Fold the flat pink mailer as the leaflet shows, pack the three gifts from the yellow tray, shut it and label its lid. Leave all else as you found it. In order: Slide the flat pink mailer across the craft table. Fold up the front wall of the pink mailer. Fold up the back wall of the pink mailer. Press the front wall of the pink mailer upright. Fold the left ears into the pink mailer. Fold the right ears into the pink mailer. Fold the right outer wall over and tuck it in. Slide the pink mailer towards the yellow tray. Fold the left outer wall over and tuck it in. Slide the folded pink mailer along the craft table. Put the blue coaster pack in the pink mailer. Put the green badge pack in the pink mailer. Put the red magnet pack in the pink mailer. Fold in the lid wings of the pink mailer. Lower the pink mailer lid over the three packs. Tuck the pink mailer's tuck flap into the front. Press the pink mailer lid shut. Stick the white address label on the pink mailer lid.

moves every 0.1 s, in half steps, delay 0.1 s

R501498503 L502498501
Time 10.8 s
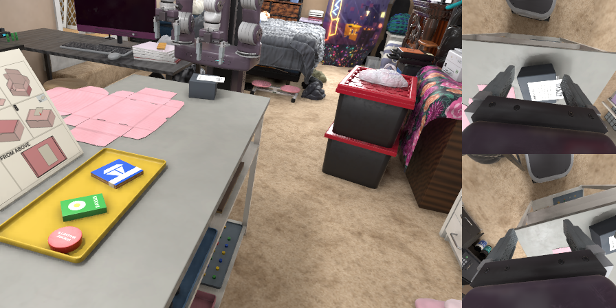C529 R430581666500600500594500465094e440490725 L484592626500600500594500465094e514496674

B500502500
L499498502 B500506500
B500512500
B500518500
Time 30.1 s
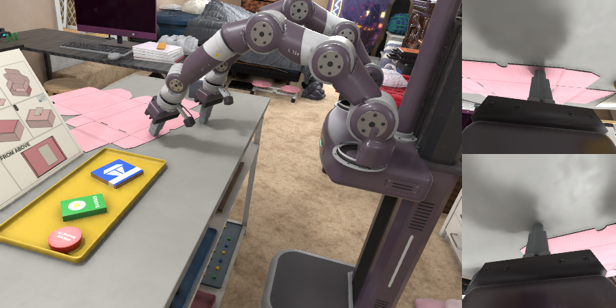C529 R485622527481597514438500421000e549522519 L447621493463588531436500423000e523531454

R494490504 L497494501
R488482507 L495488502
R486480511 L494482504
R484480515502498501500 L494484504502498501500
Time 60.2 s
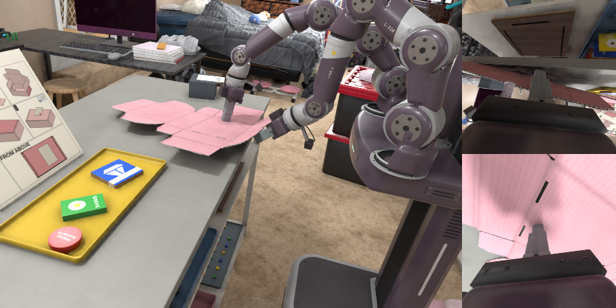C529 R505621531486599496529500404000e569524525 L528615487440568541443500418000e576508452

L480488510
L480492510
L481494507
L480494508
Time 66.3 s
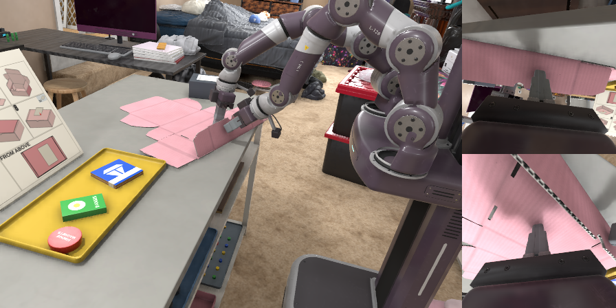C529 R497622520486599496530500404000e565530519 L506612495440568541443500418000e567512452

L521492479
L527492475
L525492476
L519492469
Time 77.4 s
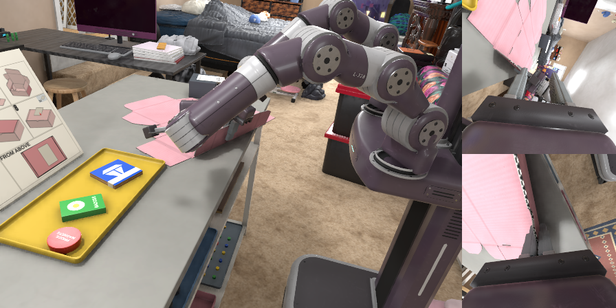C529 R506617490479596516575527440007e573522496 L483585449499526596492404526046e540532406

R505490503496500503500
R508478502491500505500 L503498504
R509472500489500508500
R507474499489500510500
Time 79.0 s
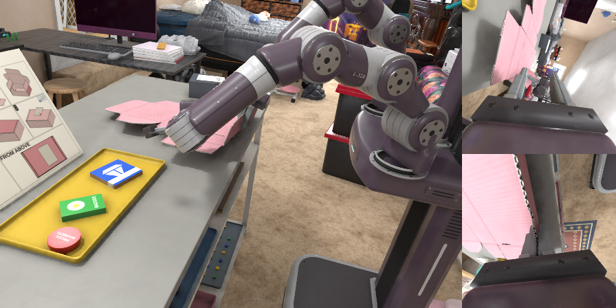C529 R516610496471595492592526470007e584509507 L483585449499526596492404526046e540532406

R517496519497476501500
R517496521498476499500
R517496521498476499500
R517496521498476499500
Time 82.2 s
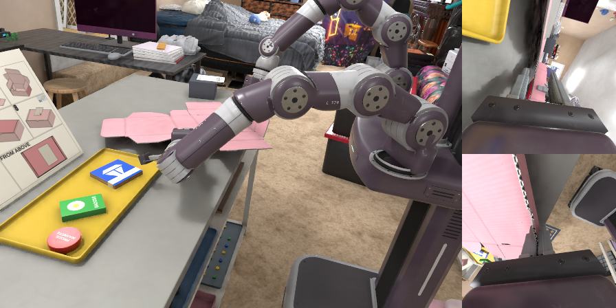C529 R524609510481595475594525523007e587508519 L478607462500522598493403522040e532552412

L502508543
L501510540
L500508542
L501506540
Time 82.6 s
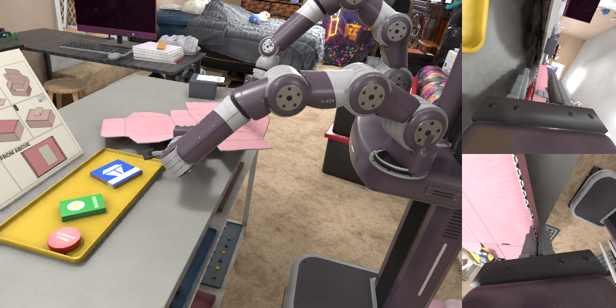C529 R524609510481595475594525523007e587508519 L478610471500522598493403522040e531553417

L503504526
hold
hold
hold
hold
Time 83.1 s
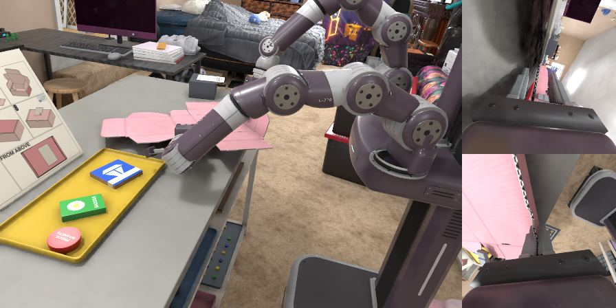C529 R524609510481595475594525523007e587508519 L478611475500522598493403522040e531554420

L512498503500500500480
L521498508500500500460
L517498506
hold
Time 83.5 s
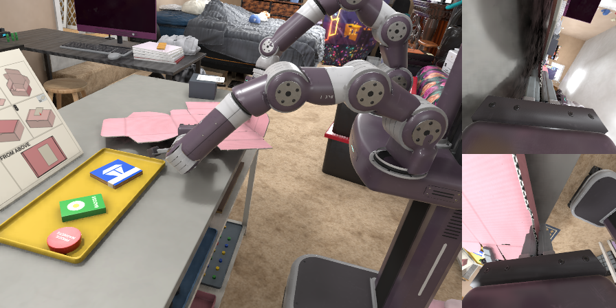C529 R524609510481595475594525523007e587508519 L480611476499522598493403522007e531552421

hold
hold
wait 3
R498498499504504502514 L503494504497504512500
R497498501509504504509 L505490504492506525500
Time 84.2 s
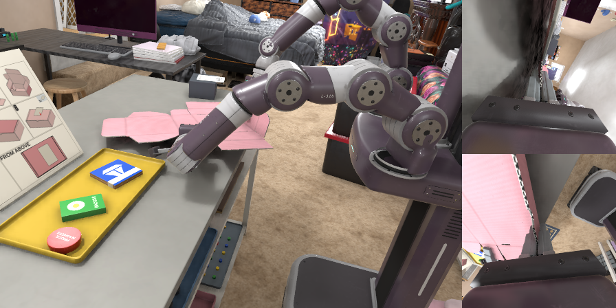C529 R524609510481595476594525523010e587508519 L480610476499522597494403522006e532551421

R499498502505502503500 L504486502492504531500
R502498501 L504484502492504531500
L505488503492506531500
R503500499502500501505 L507492503492506531500
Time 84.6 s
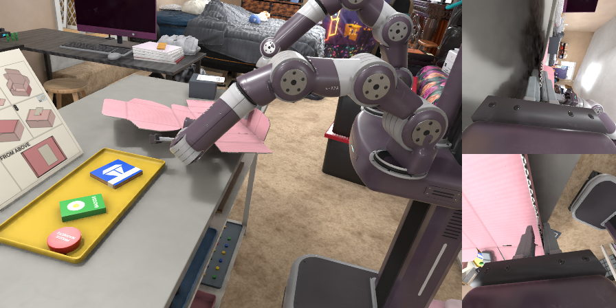C529 R523609510479596480594525523021e587507518 L480608477497527596517405528006e533546421

R503502499 L506494501493506532500
R503502499502500501500 L509496500495506533500
R501506498504500502500 L509500500495508533500
R501508498505500503500 L508504502495508533500
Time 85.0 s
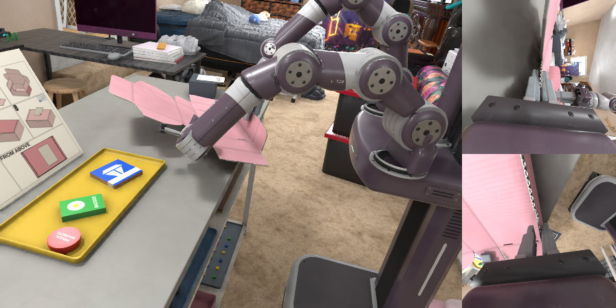C529 R524610509479596481594525523016e587508517 L481607477492529595540413530006e535543422

R502510501505500503500 L508508502498508532500
R502512501505500503500 L510508502497508534500
R502512501505500503500 L510510502497508534500
R500514500505500503500 L512510503497508534500
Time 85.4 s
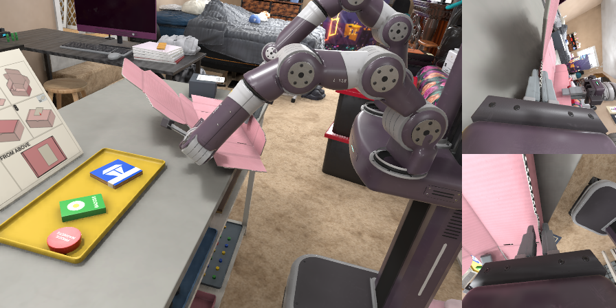C529 R523612509477596485594526524016e587508516 L482609477489528595561426529006e536543422

R501514498506500501500 L513512502497506534500
R502512496505500503500 L513510502497506534500
R501510498505500503500 L511508501497506534500
R501510498504500502500 L511506501498506532500
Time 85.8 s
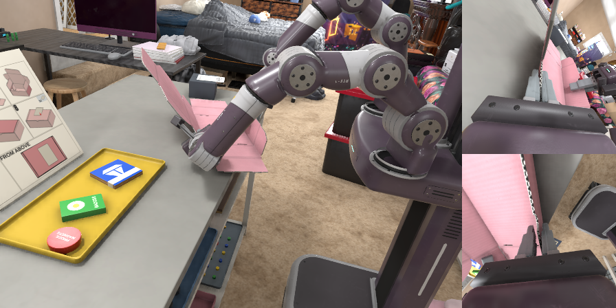C529 R523616509476597490593526525016e585509515 L485611477486526596579445527006e537544422

R503508499504500502500 L511504501496504531500
R504506502504500502500 L511504501495502533500
L514502502493502532500
R504500502 L514500504493502532500
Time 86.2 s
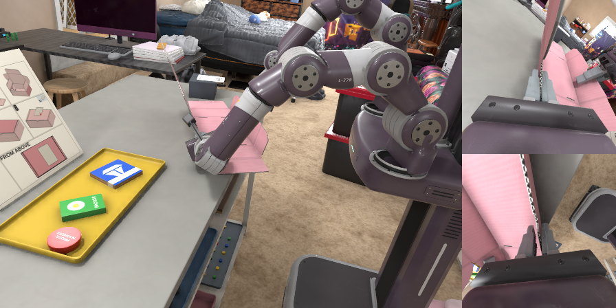C529 R523617509475597492593526526016e585510514 L487613477482525595590466526006e539544422

L513500506492502531500
Re500502500 L511502505490500531500e506486507
L511502505490500531500
L511504505490500531500
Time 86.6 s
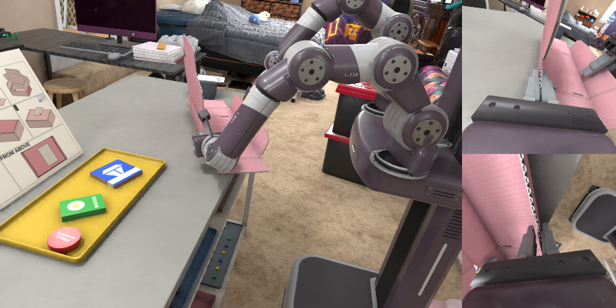C529 R524617509475597492593526526016e585510514 L489612478476525594596490527006e541541423

L511504505490500531500
L509506504490500531500
L509506504490502531500
Re500498500 L511508505490500531500e519506507
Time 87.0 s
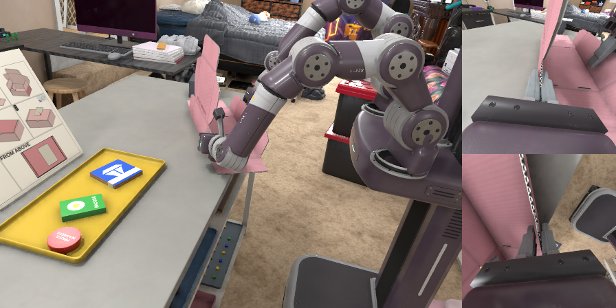C529 R524617509475597492593526526016e585510514 L491612478470525592595514527006e544539424

L511508505490500531500
L511508505491500529500
Re500498500 L507506503492500516500e558536503
L505504503496500505500e528518502
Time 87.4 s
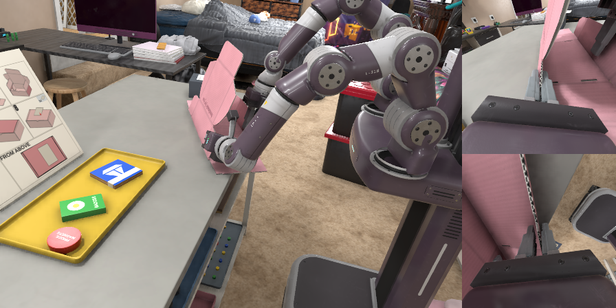C529 R524617509475597492593526526016e585510514 L493613479465523591589537525006e552543425

hold
R500498500 L502504501
hold
hold
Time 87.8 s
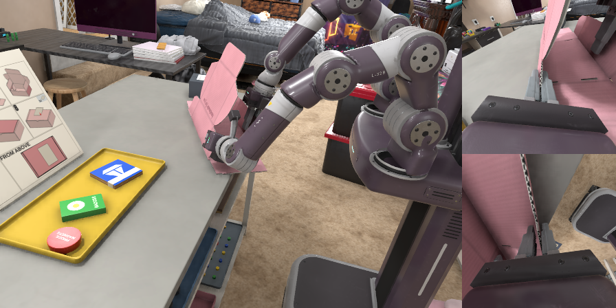C529 R524617509475597492593526526016e584510514 L493613479465524590589538525006e556545425

R502500501501500503500 L498502499503500484500
R502500501499500506500 L493500497508500469500
L490500498508500464500
L490500498508500464500
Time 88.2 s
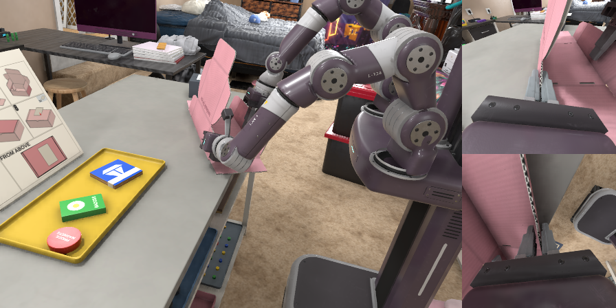C529 R524618509473596492592528526016e585510514 L492612479469525592594523526006e554545424

L489500499509498462500
L489502499509498462500
L490502498511498463500
L492504498511498463500
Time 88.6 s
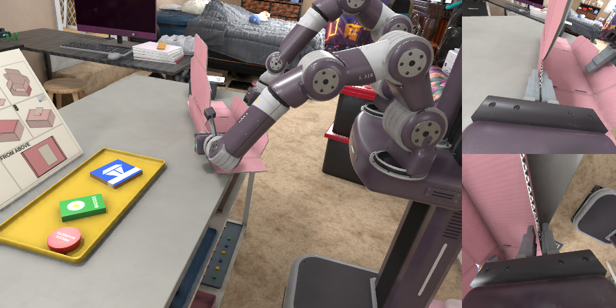C529 R524618509473596492592528526016e585510514 L489612478476526593596495526006e549545424

L492504498509500462500
L490506498509500462500
L490506498511498463500
L490508498510498465500
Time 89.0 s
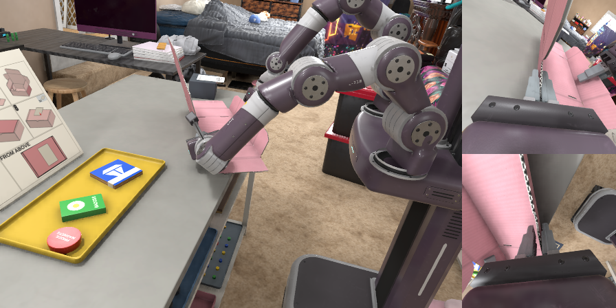C529 R524618509473596492592528526016e585510514 L486613477484524596591466524006e544549422

L490506498508498464500
L492506498507498466520
L496504498506498478500
hold
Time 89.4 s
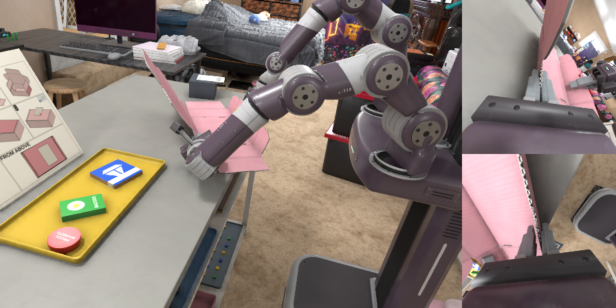C529 R524618509473596492592528526016e585510514 L484614477489521597579442521021e540553421

L502496501
R504498500500500500484 L503496499500500500510
L502494490
R502500501 L502492477
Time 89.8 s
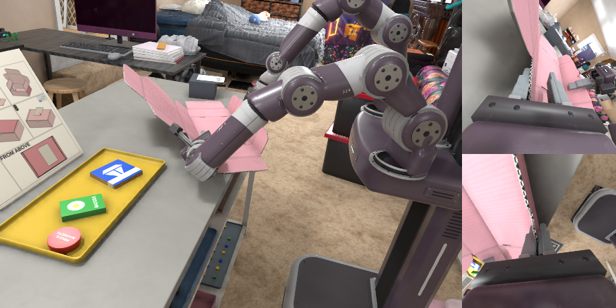C529 R524617509473596492592528526007e585510514 L484614476489521597578441521036e540554421

L505484456
L509478435
L507474424
L503472424
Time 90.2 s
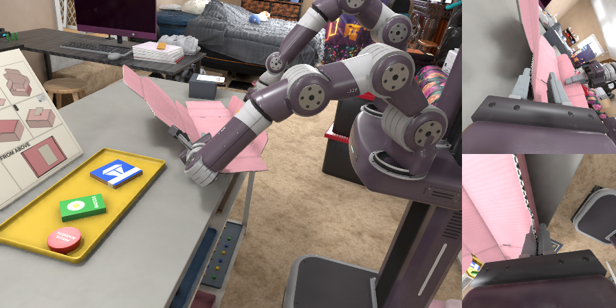C529 R524618509473596492592528526007e585510514 L485611465489521597578441522036e541551416

L502480454
L502492486
hold
hold
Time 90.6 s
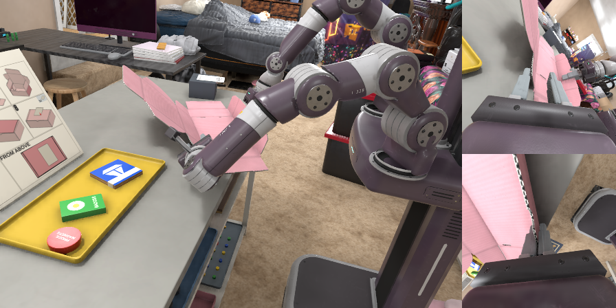C529 R524618509473596492592528526007e585510514 L485608456489521597578441522036e542549410

hold
L502498501
L502494492500500500484
L505484471
R501498503500498500500 L507482466497498496493
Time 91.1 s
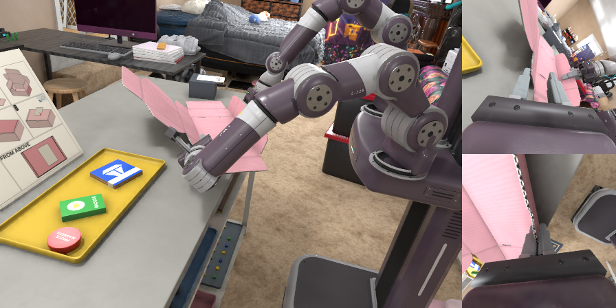C529 R524618509473596492592528526007e585510514 L485607456489521597578441521025e542549409

R502498505500494500500 L509492482494498490500
R503498508500490500500 L511500496493496486500
R502498510500490500500 L510504502493496483500
R502500510500490500500 L509504500493496483495
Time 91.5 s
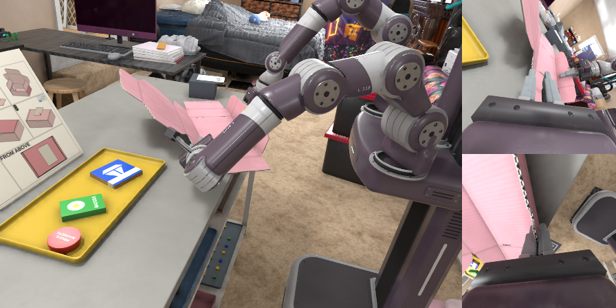C529 R524618510473596491591528530007e585510515 L487606451488525596573437525018e544546407

R502500510500490500500 L509504500493496483500
R502500510500490500500 L509504500493496481500
R502498510500490500500 L511504501493496481500
R502498510500490500500 L511504501493496481496
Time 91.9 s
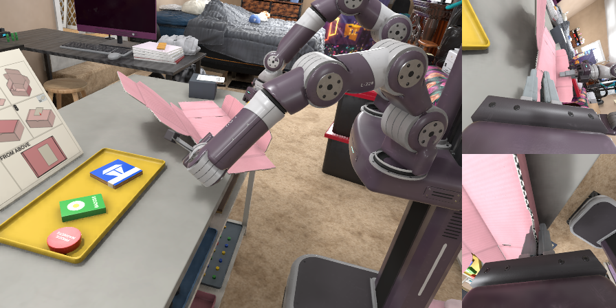C529 R524618512474596489588528537007e585511516 L488607451489531594563429531013e544543408

R504498511500490500500 L509502500495496482500
R504498511500490500500 L510502498495496482500
R502498510500490500500 L508502497495496482500
R502498510500490500500 L507502499495496482500
